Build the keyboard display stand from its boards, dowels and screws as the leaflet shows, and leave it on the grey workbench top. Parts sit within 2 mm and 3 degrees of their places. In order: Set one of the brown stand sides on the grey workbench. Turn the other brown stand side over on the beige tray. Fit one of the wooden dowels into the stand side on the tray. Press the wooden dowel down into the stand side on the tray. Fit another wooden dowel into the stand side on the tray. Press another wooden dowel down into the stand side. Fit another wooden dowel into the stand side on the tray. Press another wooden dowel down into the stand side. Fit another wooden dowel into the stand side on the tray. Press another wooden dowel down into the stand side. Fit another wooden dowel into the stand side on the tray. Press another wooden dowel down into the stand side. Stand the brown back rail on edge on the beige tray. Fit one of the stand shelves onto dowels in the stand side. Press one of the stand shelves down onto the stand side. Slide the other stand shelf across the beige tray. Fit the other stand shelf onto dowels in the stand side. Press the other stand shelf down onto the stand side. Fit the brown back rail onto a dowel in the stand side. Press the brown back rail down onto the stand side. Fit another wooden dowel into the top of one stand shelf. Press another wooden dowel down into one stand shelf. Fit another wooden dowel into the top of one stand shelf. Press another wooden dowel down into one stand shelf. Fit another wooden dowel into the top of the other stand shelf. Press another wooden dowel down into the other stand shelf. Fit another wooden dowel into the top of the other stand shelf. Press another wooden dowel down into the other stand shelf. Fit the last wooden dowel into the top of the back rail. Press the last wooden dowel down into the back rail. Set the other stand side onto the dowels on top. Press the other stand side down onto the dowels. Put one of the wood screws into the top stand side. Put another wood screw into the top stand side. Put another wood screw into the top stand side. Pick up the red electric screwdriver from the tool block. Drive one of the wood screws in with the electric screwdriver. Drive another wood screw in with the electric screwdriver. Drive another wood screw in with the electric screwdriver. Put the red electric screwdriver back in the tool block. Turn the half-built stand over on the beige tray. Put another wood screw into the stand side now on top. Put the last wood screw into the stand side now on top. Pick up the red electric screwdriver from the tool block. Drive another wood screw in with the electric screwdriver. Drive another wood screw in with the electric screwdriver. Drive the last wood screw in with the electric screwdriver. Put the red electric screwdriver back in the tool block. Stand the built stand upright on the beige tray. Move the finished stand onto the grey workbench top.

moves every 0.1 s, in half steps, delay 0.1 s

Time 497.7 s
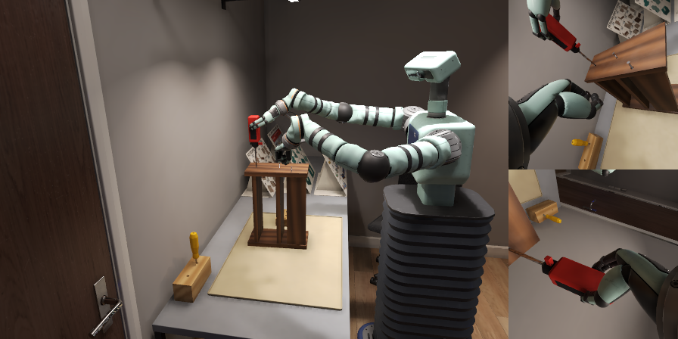C518 R498577621423552536457500410036t506515604i516561605m503564605e598574667 L523607572497600504563505422000t529446586i517465553m505467553e583584499

hold
hold
R494522513
hold
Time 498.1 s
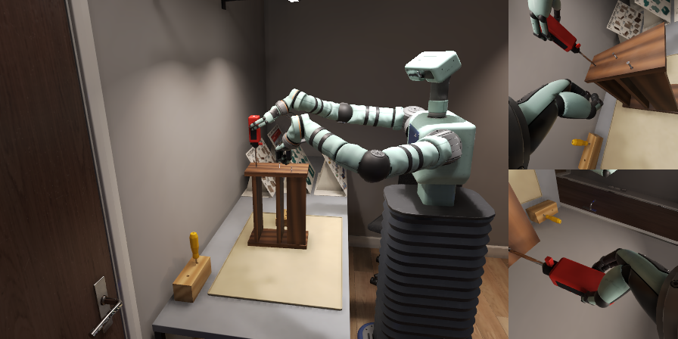C518 R499578621423552536457500410036t505515603i516562605m503564605e598574667 L523607572496600504563505422000t529446586i517465553m505467553e583584499

R494522513
R495522511
R495522511
hold
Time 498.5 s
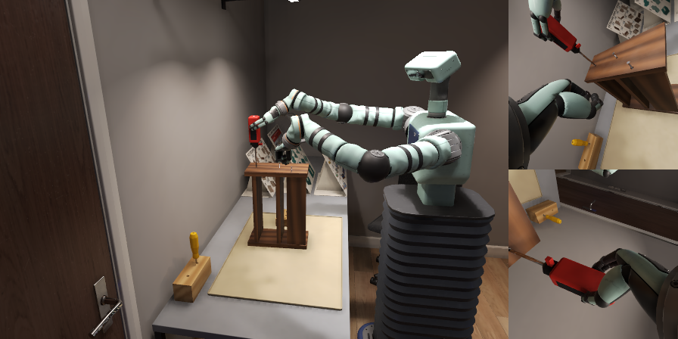C518 R498578621423552536457499410036t505515603i516562605m503564605e598574667 L523607572496600504563505422000t529446586i517465553m505467553e583584499

hold
hold
hold
hold
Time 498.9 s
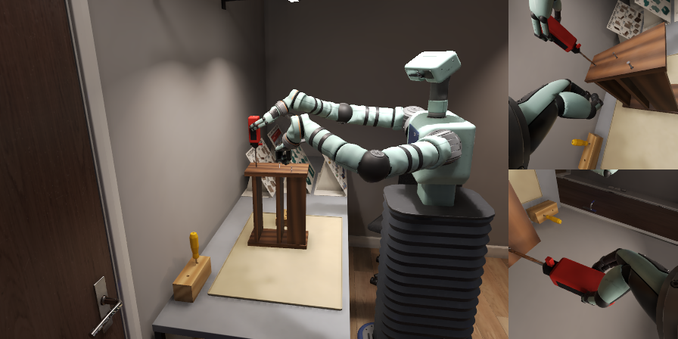C518 R498578621423552536457500410036t505515603i516562605m503564605e598574667 L523607572497600504563505422000t529446586i517465553m505467553e583584499

R497522512
hold
hold
hold
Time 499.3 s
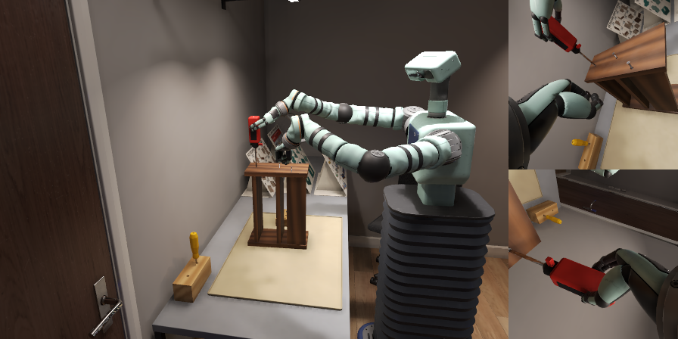C518 R499579621423552536457499410036t505515603i516562605m503564605e598575668 L523607572496600504563505422000t529446586i517465553m505467553e583584499

hold
hold
R495520511
hold
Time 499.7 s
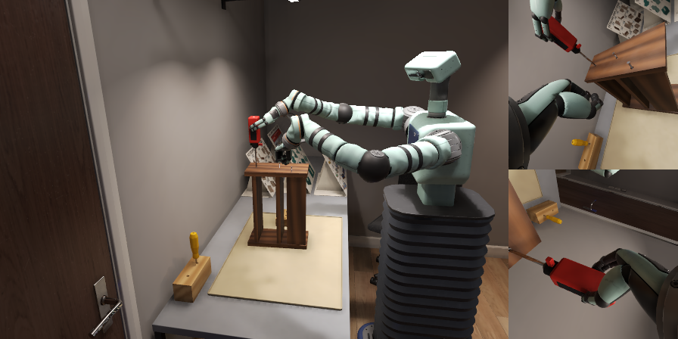C518 R498579621423552536457499410036t505515603i516562605m503564605e598575668 L523607572497600504563505422000t529446586i517465553m505467553e583584499

R495520511
hold
hold
R497520512
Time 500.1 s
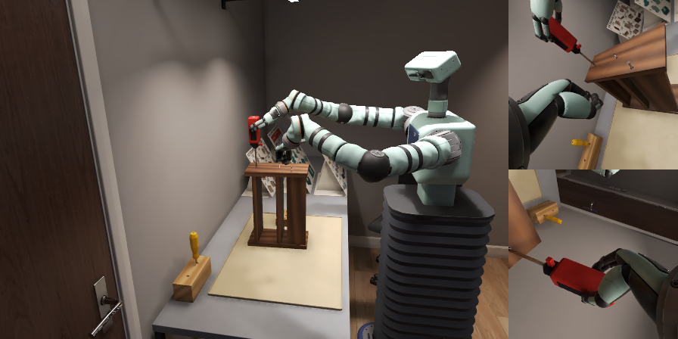C518 R498579621423552536457500409036t505515603i516562605m503564605e598575668 L523607572496600504563505422000t529446586i517465553m505467553e583584499

hold
hold
R495520511
hold
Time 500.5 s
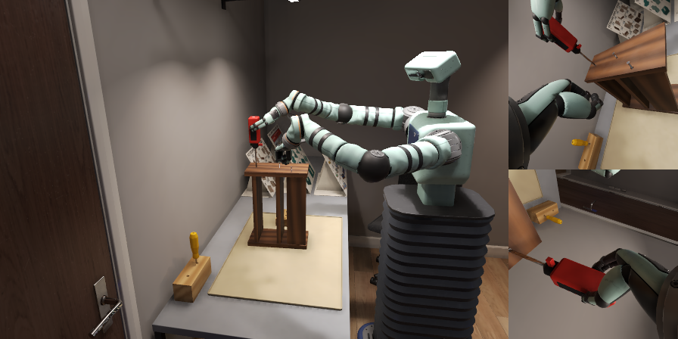C518 R498579621423552536457499410036t505515603i516562605m503564605e598575668 L523607572496600504563505422000t529446586i517465553m505467553e583584499

hold
hold
hold
hold
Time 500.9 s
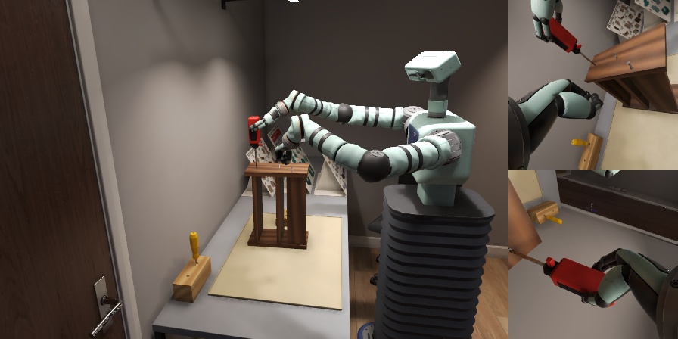C518 R498579621423552536457500410036t505515603i516562605m503564605e598575668 L523607572496600504563505422000t529446586i517465553m505467553e583584499

hold
R497522512
R497524512
R494524513
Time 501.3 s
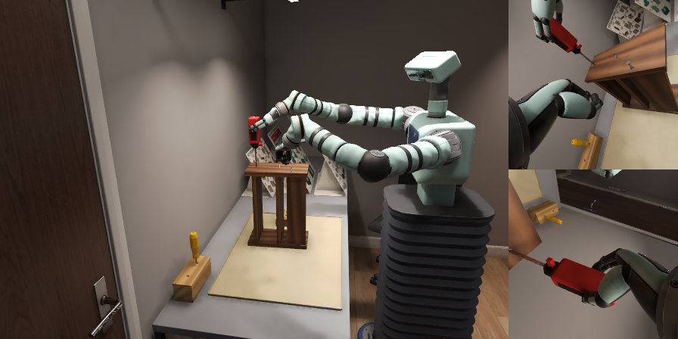C518 R499579621423552536458499409036t504515603i516562605m503564605e598575668 L523607572496600504563505422000t529446586i517465553m505467553e583584499

hold
hold
R494524513
hold
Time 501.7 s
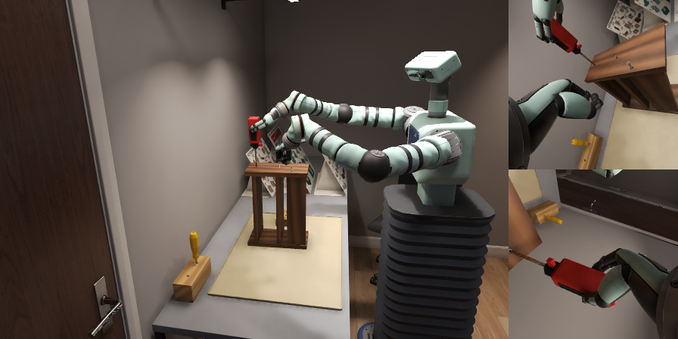C518 R499580621423552536458499409036t504515603i516562605m503565605e598575668 L523607572496600504563505422000t529446586i517465553m505467553e583584499

hold
hold
hold
hold
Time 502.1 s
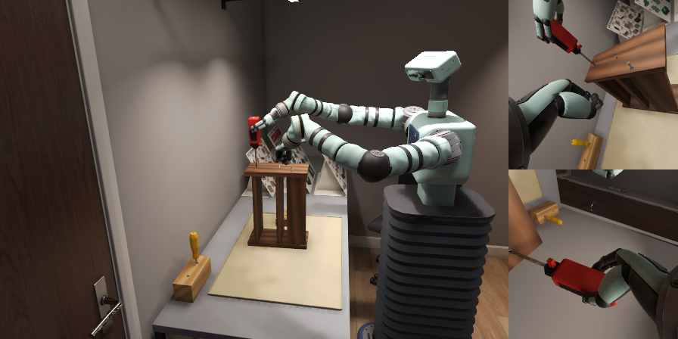C518 R499580621422552536458499409036t503515603i516562605m503565605e598576668 L523607572496600504563505422000t529446586i517465553m505467553e583584499

hold
Rt516552470
R494522513
hold
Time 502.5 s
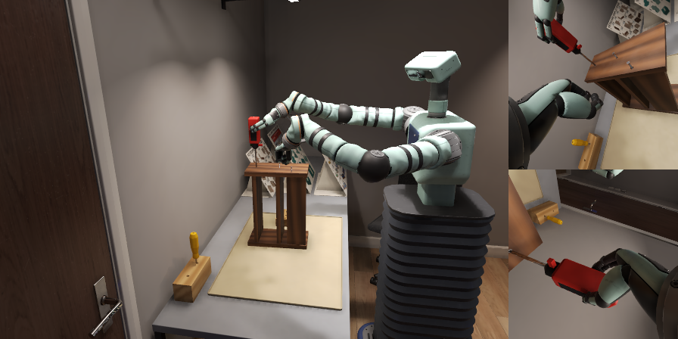C518 R499580621423552536458499409036t503515603i516562605m503565605e598576668 L523607572496600504563505422000t529446586i517465553m505467553e583584499

hold
R494520513506506495500
R494520513
hold
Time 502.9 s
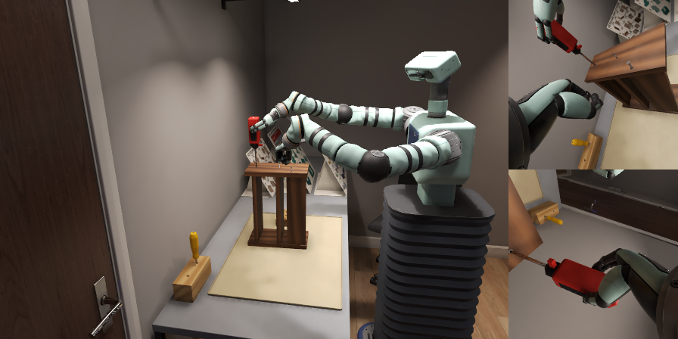C518 R498580621423552536458500409035t503515603i516562605m503565605e598576668 L523607572496600504563505422000t529446586i517465553m505467553e583584499

hold
hold
hold
hold
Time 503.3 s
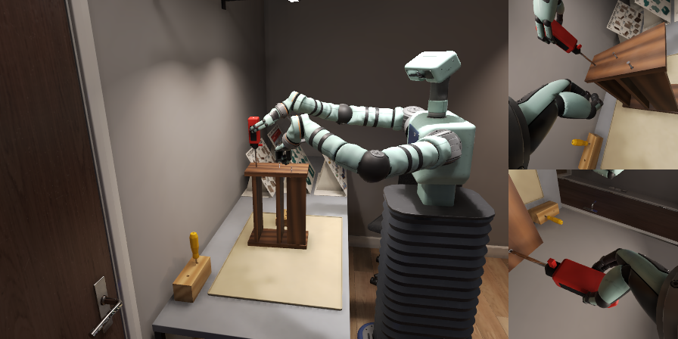C518 R498580621423552536458500409036t503515603i516562605m503565605e598576668 L523607572496600504563505422000t529446586i517465553m505467553e583584499

hold
R496522513
R496524513
R494524513
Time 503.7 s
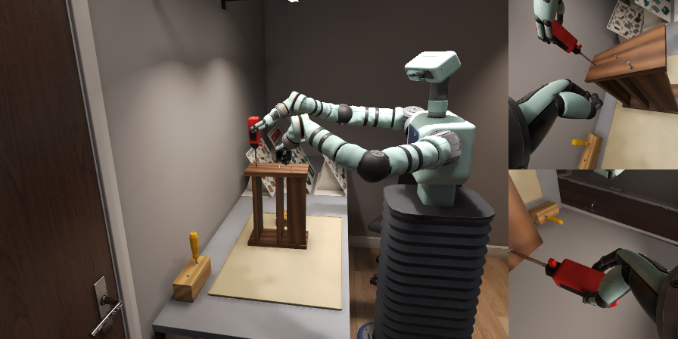C518 R499580621423552536458500409036t502515603i516562605m503565605e598576668 L523607572496600504563505422000t529446586i517465553m505467553e583584499

hold
hold
hold
hold
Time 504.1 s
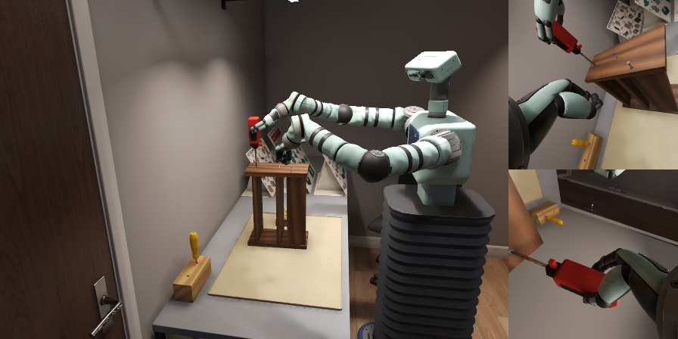C518 R498581621423552536458500409036t502515603i516562605m503565605e598576668 L523607572496600504563505422000t529446586i517465553m505467553e583584499

hold
hold
hold
R494522513
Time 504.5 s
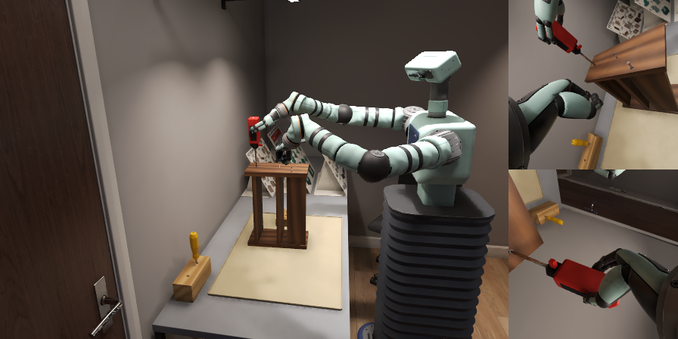C518 R498581621423552536458500409035t502515603i516562605m503565605e598576668 L523607572496600504563505422000t529446586i517465553m505467553e583584499

hold
hold
hold
hold
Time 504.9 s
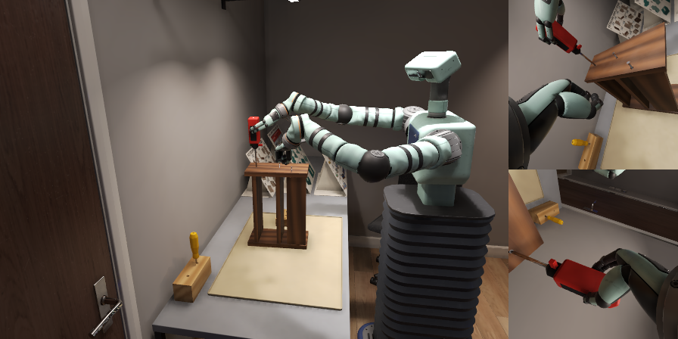C518 R498581621423552536458500409035t502515603i516562605m503565605e598576668 L523607572496600504563505422000t529446586i517465553m505467553e583584499

hold
R498514514
R501506513
R501500511
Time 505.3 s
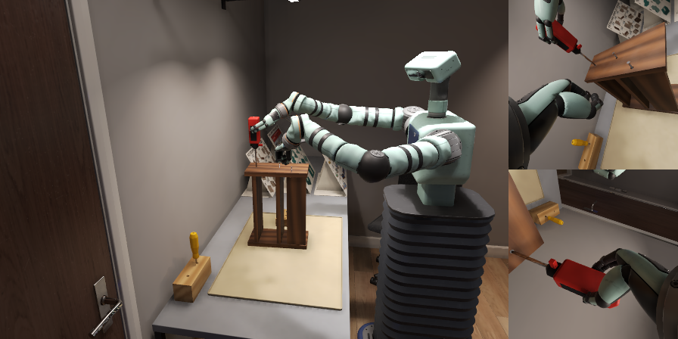C518 R499581621423552536457500410035t504515603i516562605m504565605e598576668 L523607572497600504563505422000t529446586i517465553m505467553e583584499

R502494509
R504494507
hold
hold
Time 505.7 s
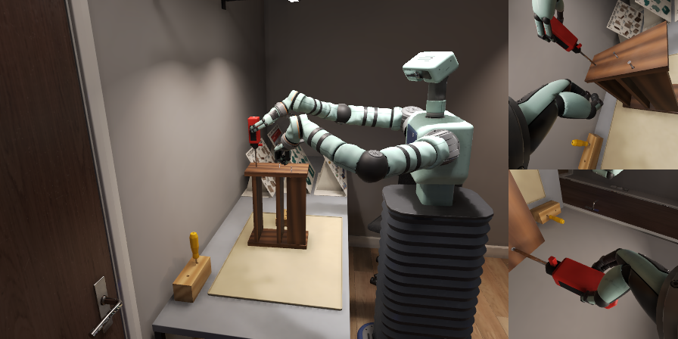C518 R498580622424553538456501410036t507515604i517562605m504564605e598575668 L522607573497600504563505422000t529446586i517465553m505467553e583584499

hold
R503492503t510551472i500462482m500480493
R503486503t508546478i500466486m500483495
R504480501t506540484i500470489m500486496
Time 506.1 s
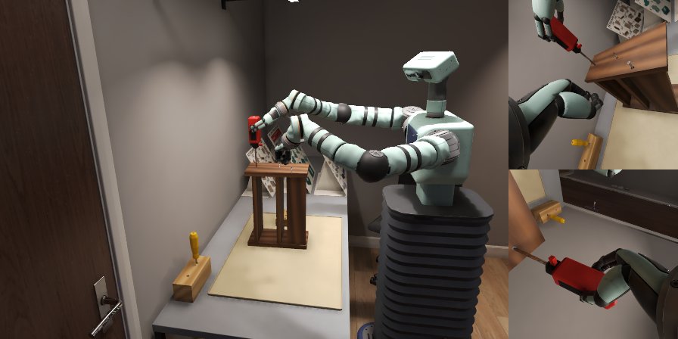C518 R498579622424553538456502410036t508515604i517562605m504564605e598574668 L523607573497600504563505422000t529446586i517465553m505467553e583584498

R506476502t504534489i500474492m500488497
R508466500t505528492i501478494m500489497
R508456500t504526493i502479494m500490497
R515448500t504524494i500481495m500491497
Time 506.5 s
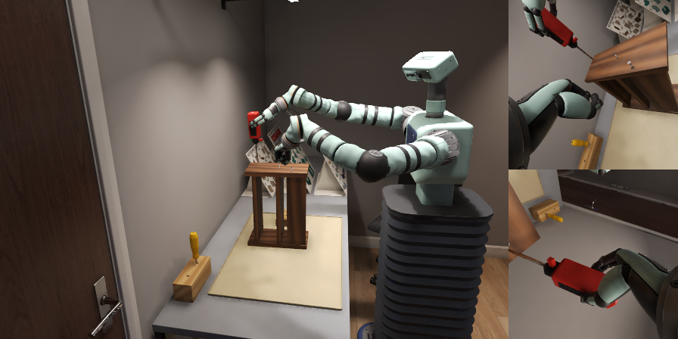C518 R498574622425553539456502410036t506514604i518562606m505564606e598572667 L522607573497600504563505422000t529446586i517465553m505467553e583584498

R523444498498502501500t503523495i499483496
R540446497497502503500t503522496m499492498e511474520
R557452496497502503500t503522496i499484496
R568466495495502503500t503522496i499485496m499493498
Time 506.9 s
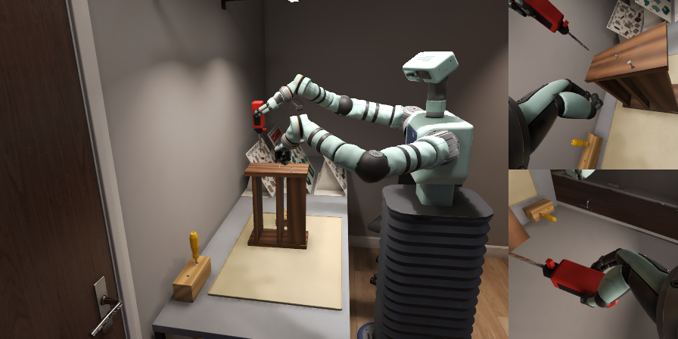C518 R504563621424552539455501411037t505513604i518561606m505564605e599566668 L522607572497600504563505422000t529446586i517465553m505467553e583584498

R573482494495502503500t503521496
R571506493496502501500
R564524494496502501500
R545534494498502501500i500486496
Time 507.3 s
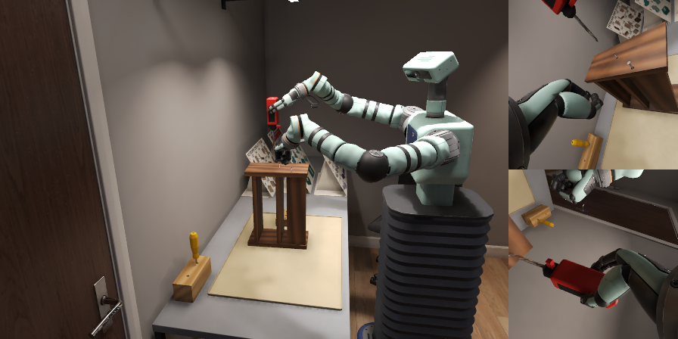C518 R519561620424552538453496412037t505513604i518561606m505564605e602565677 L523607573497600504563505422000t529446586i517465553m505467553e583584498

R526538497498502499500
R513534499
R506524502
R506512502
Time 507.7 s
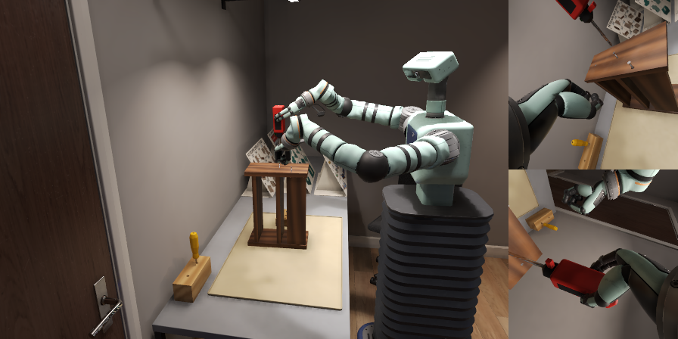C518 R524570619424552538452495412037t505513604i519561605m505564605e603570682 L522607573497600504563505422000t529446586i517465553m505467553e583584498

hold
hold
hold
R502498501498500501500
R502502501497500503500
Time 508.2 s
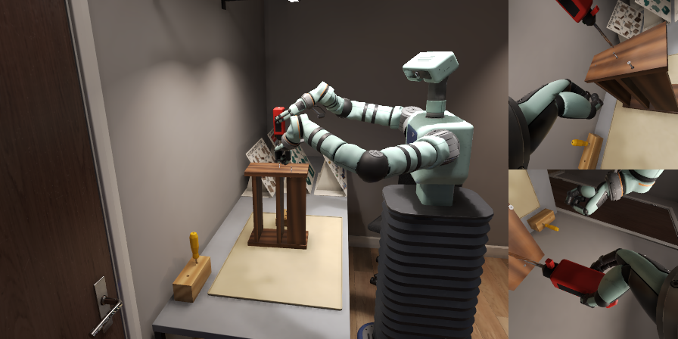C518 R524571619424553538452495412037t505513604i519561605m505564605e603571683 L523607573497600504563505422000t529446586i517465553m505467553e583584498

R502504499497500503500
R502502501497500503500
R504500501
hold
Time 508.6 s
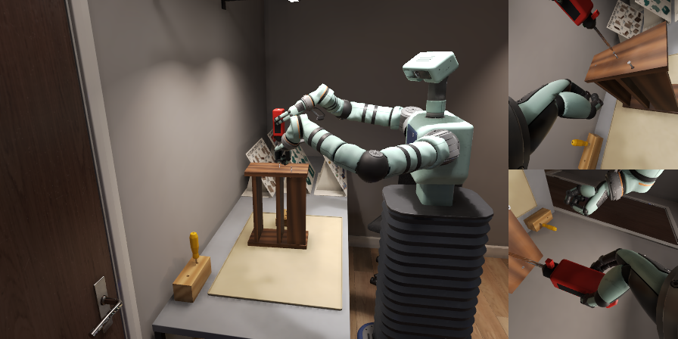C518 R523572618423552537453492412037t505513604i519561605m505564605e603573683 L522607573497600504563505422000t529446586i517465553m505467553e583584498

hold
R504494501
hold
R504498501
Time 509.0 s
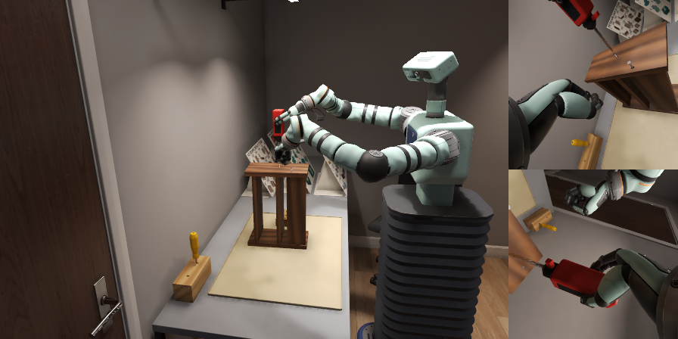C518 R524572618423552537453492412037t505513604i519561605m505564605e603573683 L523607573497600504563505422000t529446586i517465553m505467553e583584498

R504500499
R504500499
R504502501
R504502501
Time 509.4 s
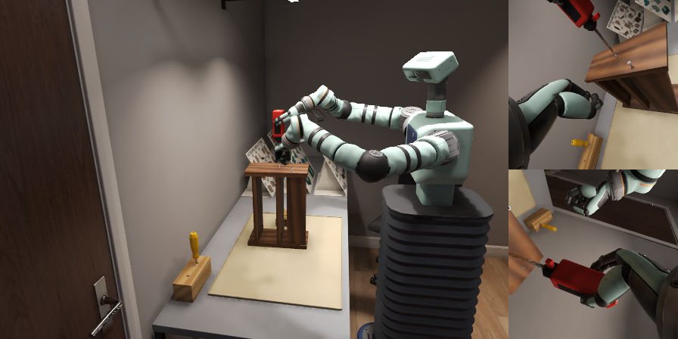C518 R523573618423552537453492412037t505513604i519561605m505564605e603573683 L522607573497600504563505422000t529446586i517465553m505467553e583584498

R504502501
R503504503
R503504503
R501506502
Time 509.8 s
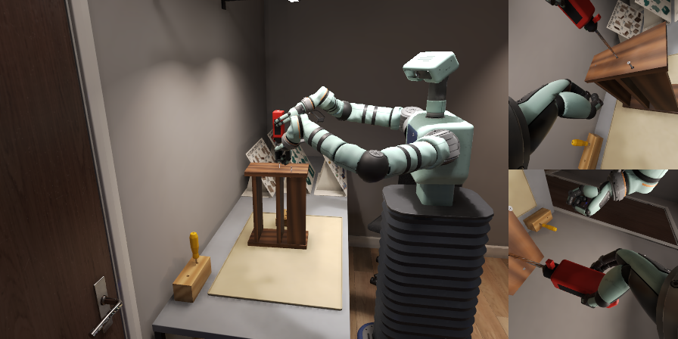C518 R524574618423551537453491412037t504513604i519561605m504564605e603574683 L523607573497600504563505422000t529446586i517465553m505467553e583584498

hold
R501506504
hold
hold
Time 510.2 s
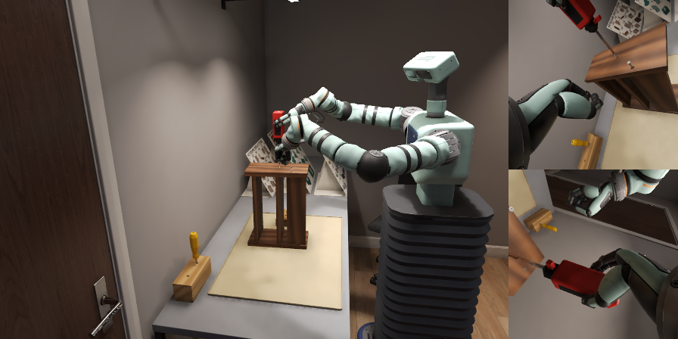C518 R523575618422551537453491412037t503513603i518561605m504564605e603574683 L523607573497600504563505422000t529446586i517465553m505467553e583584498

R501502502500500500500
R501506502t508535490i498477493m500488497
R501510504t512550476i498466485m500482494
R499514504t515554469i499463481m500479492
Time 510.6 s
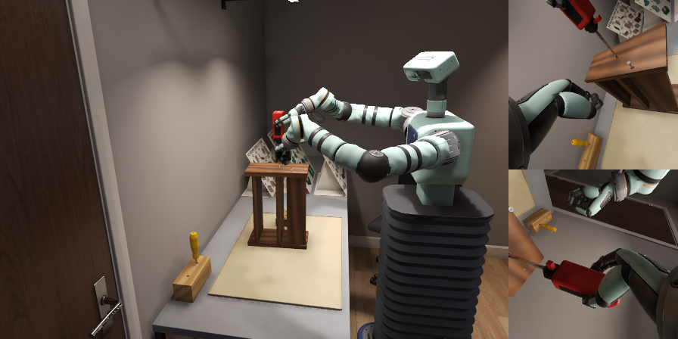C518 R523575618422551536453491412036t502514603i517560605m504564605e603575683 L523607573497600504563505422000t529446586i517465553m505467553e583584498

R498514506t516554469i500462480m500478492
R498516506i499461480
R496518507t518552470
R495520509t520552469
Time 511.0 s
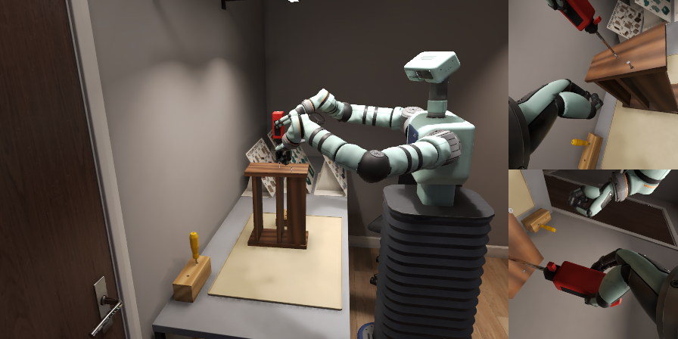C518 R523576617421551535454489412034t499516602i517561605m504565605e603576683 L523607572497600504563505422000t529446586i517465553m505467553e583584499

R497520512
R497520512
R495522509
hold
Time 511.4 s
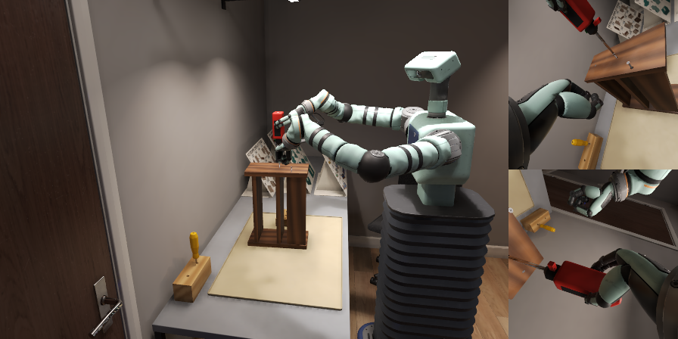C518 R523576617421550535454489412034t500516603i517561605m504565605e603577684 L523607572497600504563505422000t529446586i517465553m505467553e583584499

hold
hold
R495520509
R497520510
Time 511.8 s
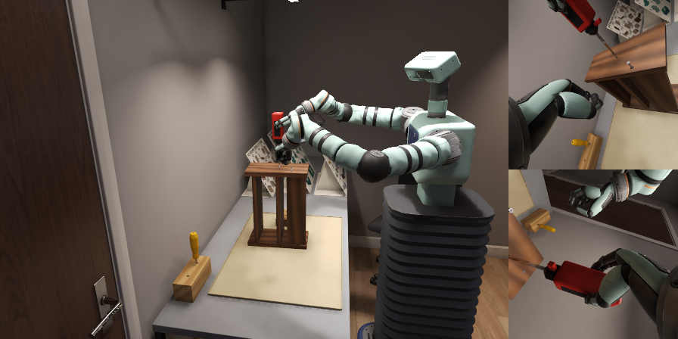C518 R523577617421551535454489412034t499516603i517561605m504565605e603577684 L523607572497600504563505422000t529446586i517465553m505467553e583584499

R497520510
hold
R495520509
hold
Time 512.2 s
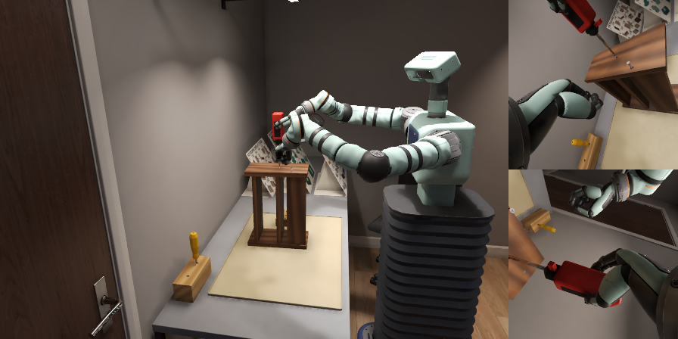C518 R523577617421551535454489412034t500516603i517561605m504565605e603577684 L523607572497600504563505422000t529446586i517465553m505467553e583584499

R498520508
hold
hold
hold
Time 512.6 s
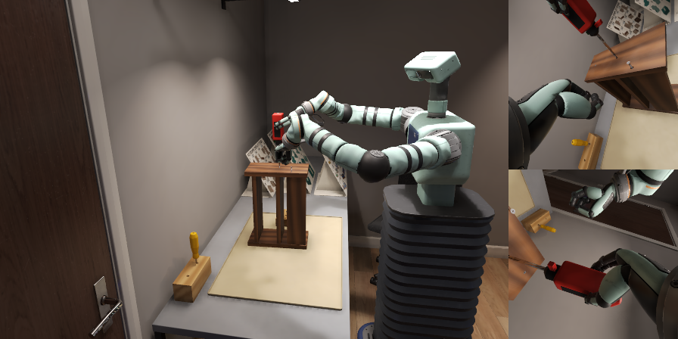C518 R523577617421551535454489412034t500516603i517561605m504565605e603577684 L523607572497600504563505422000t529446586i517465553m505467553e583584499

R495518509
hold
R497518510
hold
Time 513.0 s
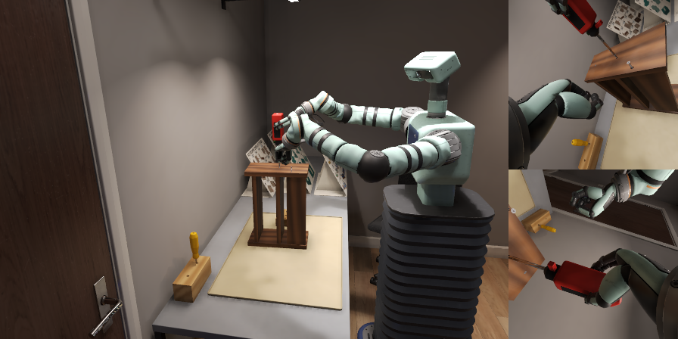C518 R523578617421551535454489412034t500516603i517561605m504565605e603578684 L523607572497600504563505422000t529446586i517465553m505467553e583584499

R498518508
hold
hold
hold
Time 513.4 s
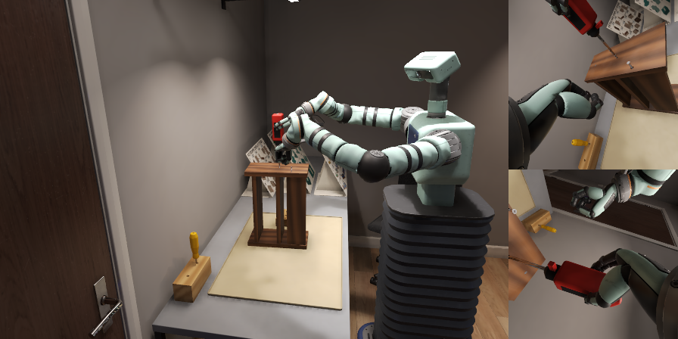C518 R523578617421551535454489412034t500516603i517561605m505565605e603578684 L523607572497600504563505422000t529446586i517465553m505467553e583584499

hold
hold
hold
hold
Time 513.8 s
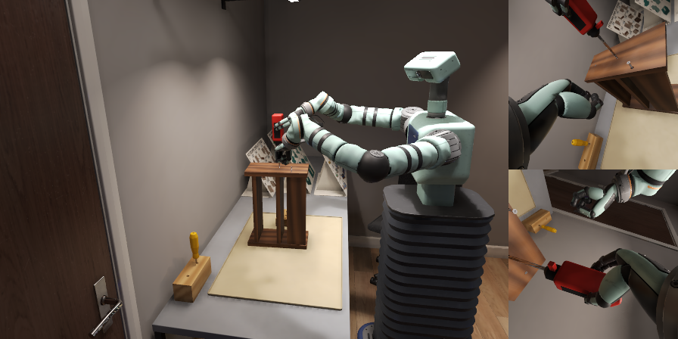C518 R523578617421551535454489412034t500516603i518561605m505565605e603578684 L523607572497600504563505422000t529446586i517465553m505467553e583584499

R498518508
R498522508
R500522508
R497522510
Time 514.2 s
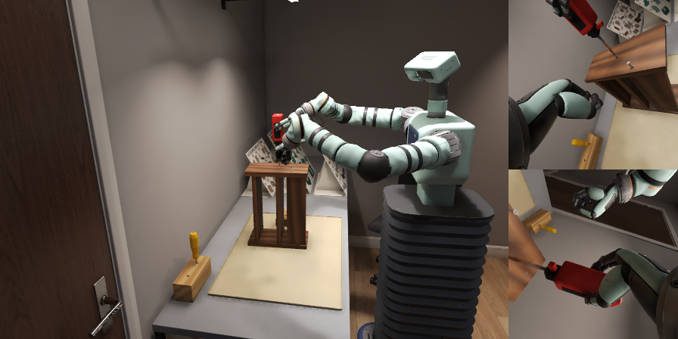C518 R523579617421551535454489412034t499516602i517561605m505565605e603578684 L523607572496600504563505422000t529446586i517465553m505467553e583584499

hold
hold
hold
hold
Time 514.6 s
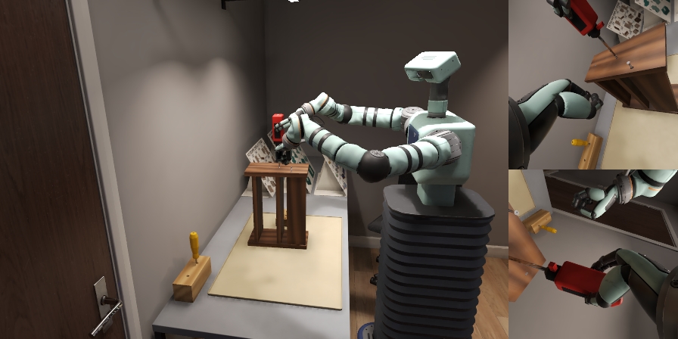C518 R523579617421551534455489412034t499516602i517561605m505565605e603579684 L523607572497600504563505422000t529446586i517465553m505467553e583584499

R497520510
R497520510
hold
hold
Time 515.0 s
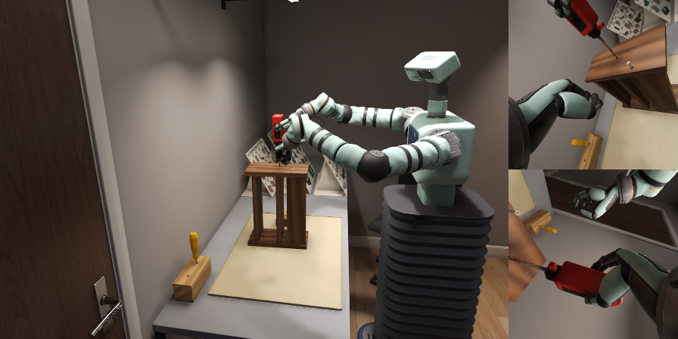C518 R523579617421551534455489412034t499516602i517561605m505565605e603579684 L523607572497600504563505422000t529446586i517465553m505467553e583584499

R495520511
hold
R497520510
hold
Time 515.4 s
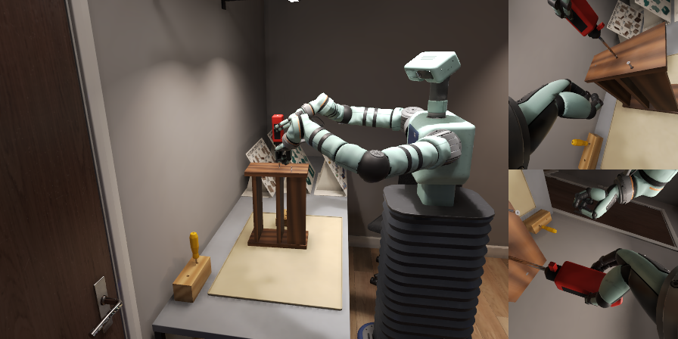C518 R523580617421551534455489412034t499516602i517561605m505565605e603579684 L523607572497600504563505422000t529446586i517465553m505467553e583584499

hold
hold
hold
R497520510
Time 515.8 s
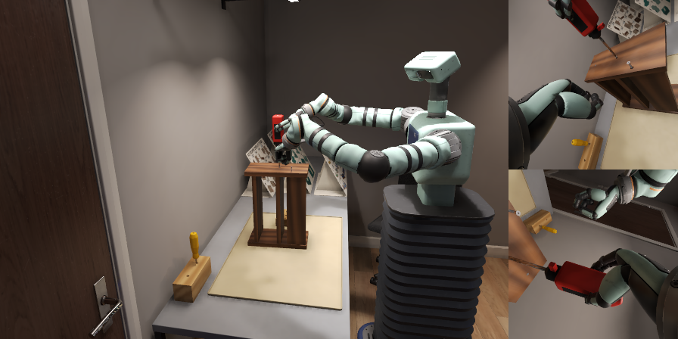C518 R523580617421551534455489412034t499516602i517561605m505565605e603579684 L523607572497600504563505422000t529446586i517465553m505467553e583584499

hold
hold
R495520511
hold
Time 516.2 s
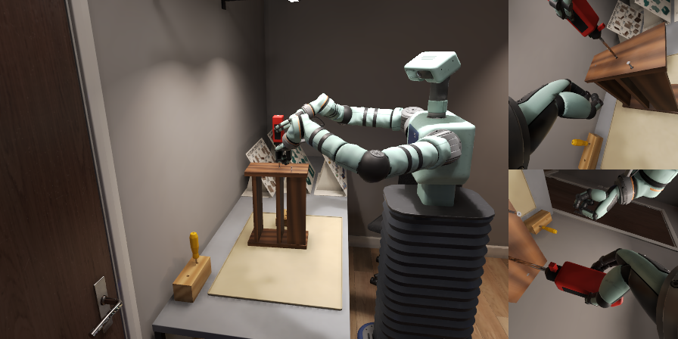C518 R523580617421551534455489412034t499516602i517561605m505565605e603579684 L523607572497600504563505422000t529446586i517465553m505467553e583584499

hold
hold
hold
R497520510
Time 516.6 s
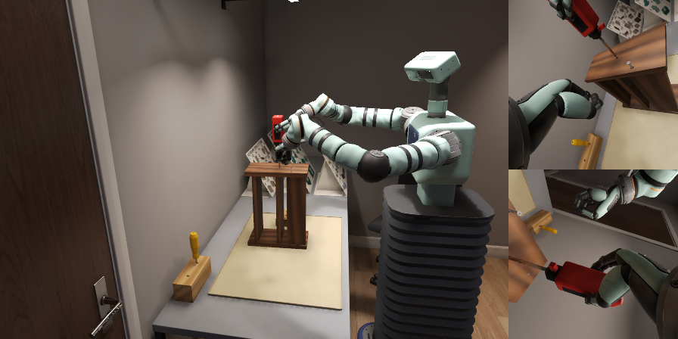C518 R523580617421551534455489412034t499516602i517561605m505565605e603579684 L523607572497600504563505422000t529446586i517465553m505467553e583584499

hold
hold
hold
hold
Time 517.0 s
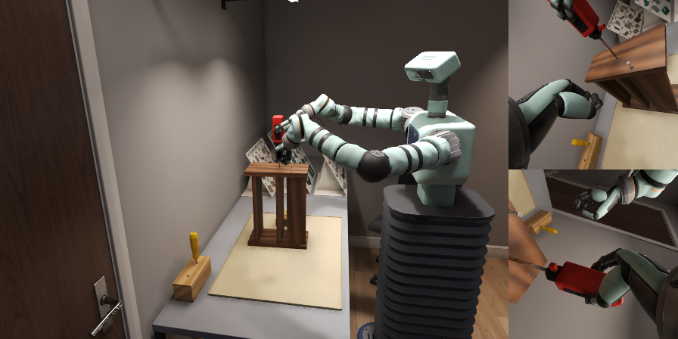C518 R523581617421551534455489412034t499516602i517561605m505565605e603580684 L523607572497600504563505422000t529446586i517465553m505467553e583584499

hold
hold
hold
R497520510
